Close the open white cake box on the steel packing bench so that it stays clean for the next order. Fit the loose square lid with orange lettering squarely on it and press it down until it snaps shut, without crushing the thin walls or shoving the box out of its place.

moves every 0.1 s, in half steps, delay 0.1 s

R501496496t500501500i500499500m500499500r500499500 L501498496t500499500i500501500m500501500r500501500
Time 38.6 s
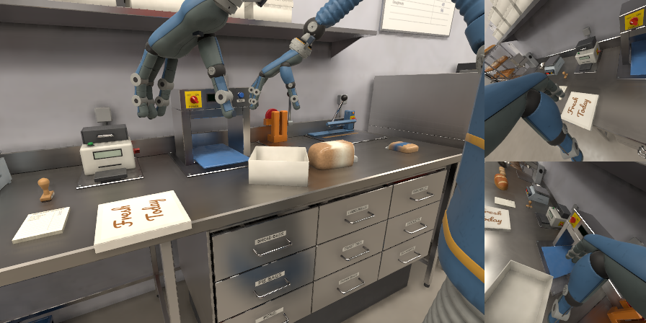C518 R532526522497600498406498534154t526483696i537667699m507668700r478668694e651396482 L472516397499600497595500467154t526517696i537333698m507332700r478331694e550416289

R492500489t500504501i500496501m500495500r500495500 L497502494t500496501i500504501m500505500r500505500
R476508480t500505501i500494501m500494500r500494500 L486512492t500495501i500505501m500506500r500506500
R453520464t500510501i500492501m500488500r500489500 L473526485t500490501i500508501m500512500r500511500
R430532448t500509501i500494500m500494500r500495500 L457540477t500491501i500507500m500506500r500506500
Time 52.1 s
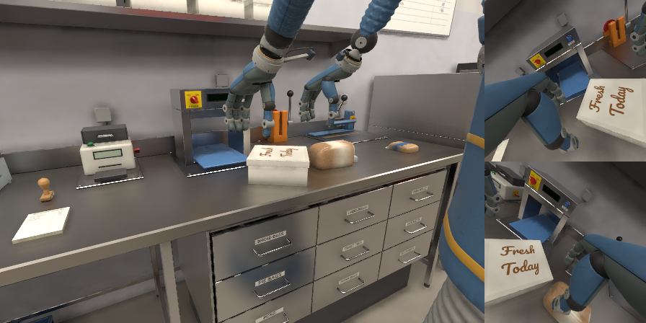C518 R575540513496600504445495583105t527509698i537640700m507640699r478641694e637387430 L511540466496600501557503418105t526491698i537360700m507360699r478359694e545437333

hold
L505494495
hold
R501496496
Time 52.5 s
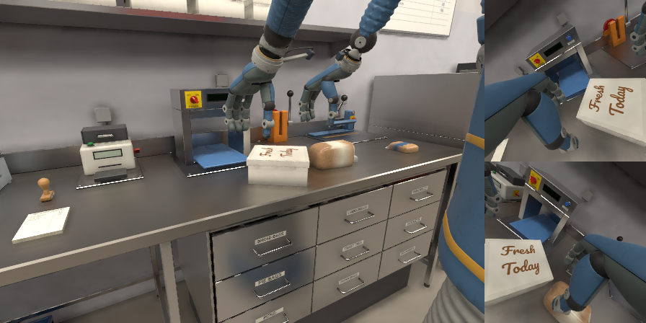C518 R575540513496600503445495583105t527510698i537640700m507640699r478641694e638387430 L511540466497600501557503418105t526491698i537360700m507360699r478359694e545437333

R503494493
R503492493
hold
hold
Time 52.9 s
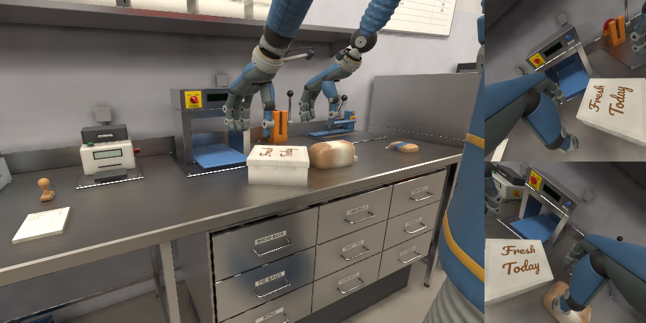C518 R576539512496600503445495583105t527510698i537640700m507640699r478641694e639386430 L511540466497600501557502418105t526491698i537360700m507360699r478359694e545437333

hold
hold
hold
hold
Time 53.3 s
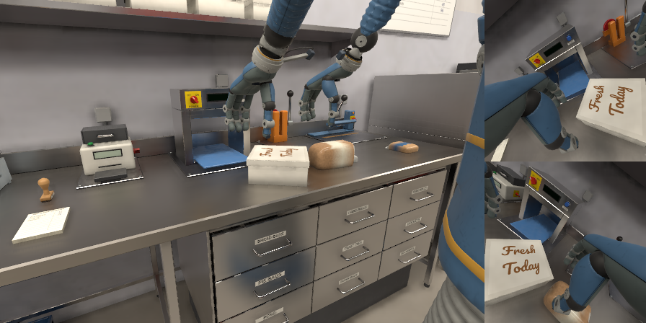C518 R576539512496600503445495583105t527510698i537640700m507640699r478641694e639386430 L511540466497600501557502418105t526491698i537360700m507360699r478359694e545437333

hold
hold
hold
hold
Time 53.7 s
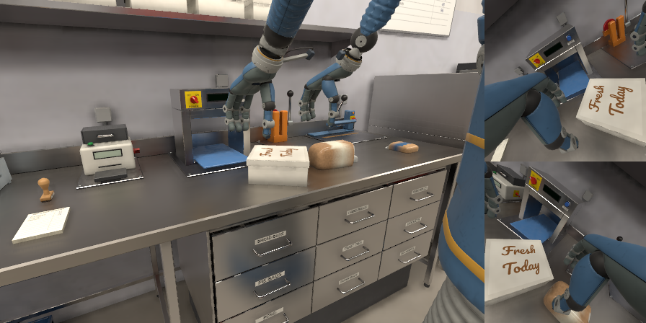C518 R576539512496600503445495583105t527510698i537640700m507640699r478641694e639386430 L511540466497600501557502418105t526491698i537360700m507360699r478359694e545437333

done
